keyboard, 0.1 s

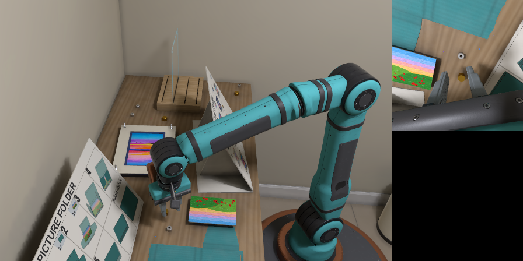R -38 913 786, 2 100 8, -90 5 -44, 34. Base. Camera 1001, 3 61 79, 100 -4 0

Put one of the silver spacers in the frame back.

> f9 s1
